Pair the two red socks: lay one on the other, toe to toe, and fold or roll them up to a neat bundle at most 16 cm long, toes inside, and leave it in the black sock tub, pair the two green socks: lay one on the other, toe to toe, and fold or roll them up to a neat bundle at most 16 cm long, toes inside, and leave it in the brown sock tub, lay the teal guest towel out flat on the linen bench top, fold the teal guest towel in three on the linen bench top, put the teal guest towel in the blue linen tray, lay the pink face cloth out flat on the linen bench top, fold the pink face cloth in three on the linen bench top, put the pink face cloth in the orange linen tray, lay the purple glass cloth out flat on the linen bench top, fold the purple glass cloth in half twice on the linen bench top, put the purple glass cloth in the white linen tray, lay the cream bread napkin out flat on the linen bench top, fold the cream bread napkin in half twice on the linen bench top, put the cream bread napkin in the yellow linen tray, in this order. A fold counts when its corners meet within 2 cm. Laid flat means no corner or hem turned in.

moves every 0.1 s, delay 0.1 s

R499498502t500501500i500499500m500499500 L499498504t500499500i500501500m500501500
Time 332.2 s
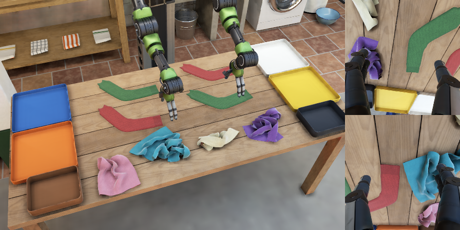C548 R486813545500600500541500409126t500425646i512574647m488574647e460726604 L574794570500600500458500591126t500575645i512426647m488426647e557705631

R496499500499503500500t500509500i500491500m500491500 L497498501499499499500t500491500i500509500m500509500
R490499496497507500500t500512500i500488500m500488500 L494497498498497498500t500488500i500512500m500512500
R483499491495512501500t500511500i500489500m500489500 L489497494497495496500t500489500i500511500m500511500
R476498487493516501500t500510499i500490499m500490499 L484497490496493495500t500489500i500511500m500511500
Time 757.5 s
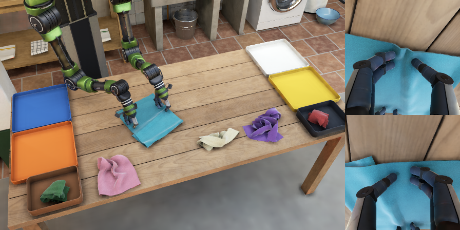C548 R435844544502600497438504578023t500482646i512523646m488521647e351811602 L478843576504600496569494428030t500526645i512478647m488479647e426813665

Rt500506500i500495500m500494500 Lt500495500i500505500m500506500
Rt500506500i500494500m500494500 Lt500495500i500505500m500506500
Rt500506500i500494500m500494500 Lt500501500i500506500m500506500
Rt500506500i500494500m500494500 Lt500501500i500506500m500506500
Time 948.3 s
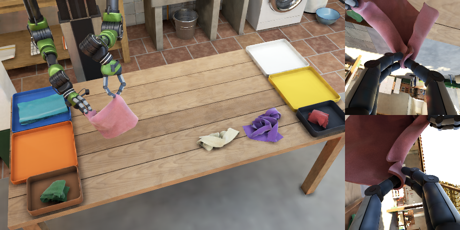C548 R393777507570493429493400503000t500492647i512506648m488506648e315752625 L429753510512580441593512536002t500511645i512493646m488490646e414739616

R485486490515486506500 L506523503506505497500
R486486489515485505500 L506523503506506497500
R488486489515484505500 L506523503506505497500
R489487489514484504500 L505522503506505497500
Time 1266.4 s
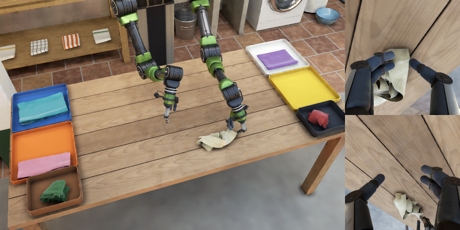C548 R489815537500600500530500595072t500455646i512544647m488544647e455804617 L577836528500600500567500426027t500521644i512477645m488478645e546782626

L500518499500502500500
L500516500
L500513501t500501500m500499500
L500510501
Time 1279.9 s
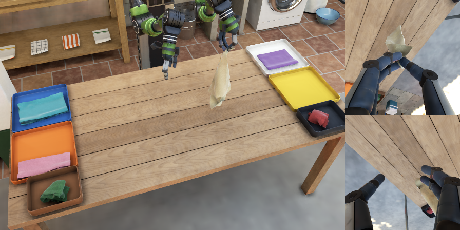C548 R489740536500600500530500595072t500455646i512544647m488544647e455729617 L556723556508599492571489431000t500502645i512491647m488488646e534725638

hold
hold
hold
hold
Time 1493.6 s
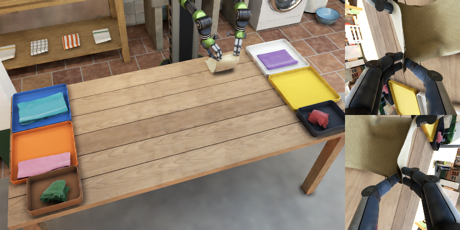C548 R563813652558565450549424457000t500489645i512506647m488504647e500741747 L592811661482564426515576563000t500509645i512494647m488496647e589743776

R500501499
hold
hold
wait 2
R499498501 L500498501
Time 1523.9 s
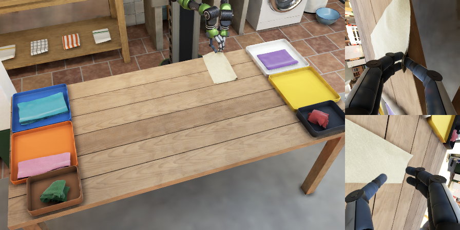C548 R569813674545575451551434445036t500462646i512515647m488515647e500761761 L576843714483562423514579560000t500509646i512494647m488496647e584768828

R537483464499497499500t500513500
R534483466499498499500t500513500
R531484469499498499500t500504500i500499500m500499500
R526486475499498499500t500506497i500495498m500494498
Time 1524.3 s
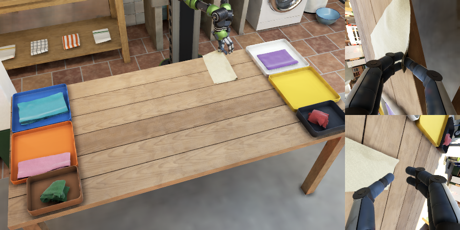C548 R581808662547574452552433447021t500477646i512515647m488515647e511752748 L576843714483562423514579560000t500509646i512494647m488496647e584768828

R519489482t500504500i500501500m500500499
R512493489t500508498i500496499m500496499
Rt500514495i500491496m500491496
Rt500520490i500485493m500485493
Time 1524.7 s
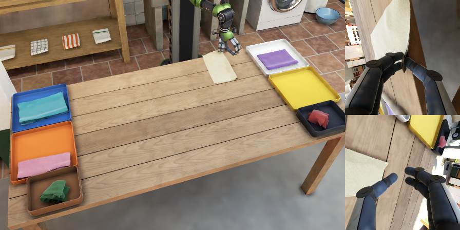C548 R588804655549573452552432448012t500483645i512513646m488512646e517744741 L576843714482562423514579560000t500509646i512494647m488496647e584768828

Rt500497502i500505502m500505502
Ri500510504m500510504
hold
hold
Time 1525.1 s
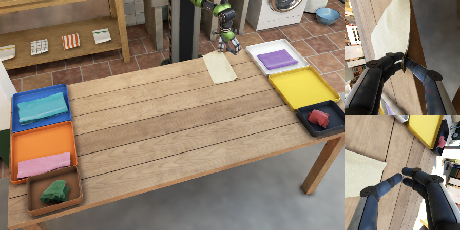C548 R589804655549573452552432449004t500489643i512510645m488510645e518743740 L576843714482562423514579560000t500509646i512494647m488496647e584768828

R499501501e500503500 Le500503500
R499503501 L499499501
R499508501e500510500 Le500510502
R499511501e500513499 L499498501e500513503
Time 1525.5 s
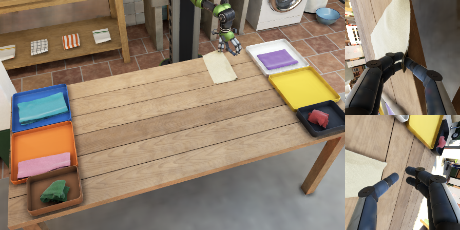C548 R589805655549573452552432449013t500484645i512514646m488514646e518744740 L576843714482562423514579560000t500509646i512494647m488496647e584769829

R499516501e500518500 Le500518504
R499518501e500520499 Le500520504
R499522501e500523499 Le500523504
R499524501e500525499 Le500525504
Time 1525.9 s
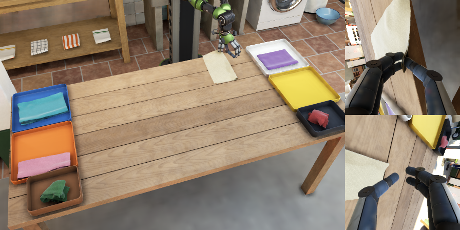C548 R589810655549573452552432449013t500484645i512514646m488514646e518749740 L576843714482562423514579560000t500509646i512494647m488496647e584774830

R500526501e500526499 Le500527504
R500526501e500527499 Le500528503
R500527501e500527499 Le500528502
R499526501e500527499 Le500527501
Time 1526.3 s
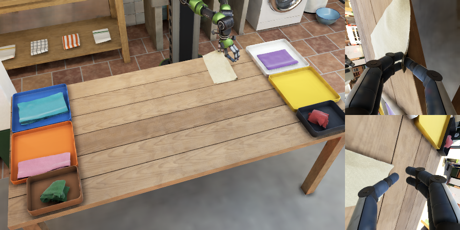C548 R589818655549573452552432449013t500484645i512514646m488514646e518757740 L576843714483562423514579560000t500509646i512494647m488496647e584782832

R499525501e500526499 Le500526501
R499523501e500524499 Le500524500
R499521501e500521499 Le500522500
R499518501e500518499 Le500519499
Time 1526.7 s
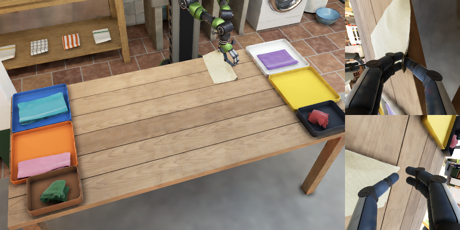C548 R589826655549573452552432449013t500484645i512514646m488514646e518766740 L576842714483562423514579560000t500509646i512494647m488496647e584791832

R499515501e500514499 L500500500e500515499
R499510501
R499506501
L499500501
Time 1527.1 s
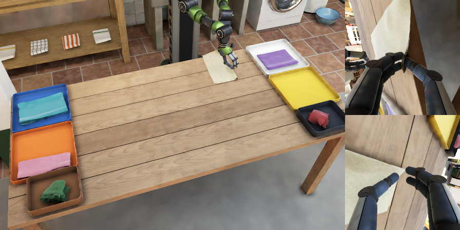C548 R589832655549573452552432449013t500484645i512514646m488514646e518771740 L576842714482562423514579560000t500509646i512494647m488496647e584796832

hold
hold
hold
R499505499
R498510498
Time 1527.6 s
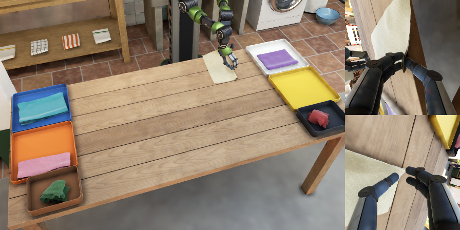C548 R589833655549573452552432449013t500484645i512514646m488514646e518772740 L576843714482562423514579560000t500509646i512494647m488496647e584796832

R497514498
R497515499
R498514501
R500511502
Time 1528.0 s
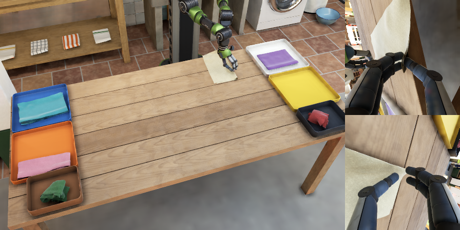C548 R588837654549573452552432449013t500484645i512514646m488514646e518771739 L576843714482562423514579560000t500509646i512494647m488496647e584796832

R502509502
R504506502
R506504503
R507503504
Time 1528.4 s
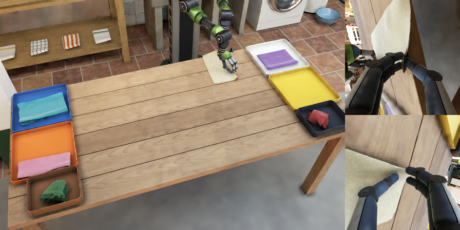C548 R589840654549573452552432449013t500484645i512514646m488514646e519770739 L576843714482562423514579560000t500509646i512494647m488496647e584796832

R508502504
R509501504
R509501504
R509500504
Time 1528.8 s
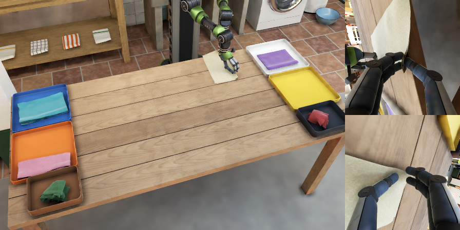C548 R592841655549573452552432449013t500484645i512514646m488514646e521768738 L576843714482562423514579560000t500509646i512494647m488496647e584796832

R508500504
R508499504
hold
hold
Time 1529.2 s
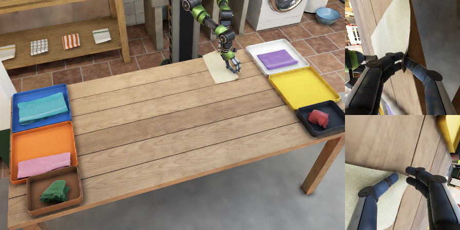C548 R595841656549573452552432449013t500484645i512514646m488514646e523766738 L576843714482562423514579560000t500509646i512494647m488496647e584796832

hold
hold
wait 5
R498494501
R498489502
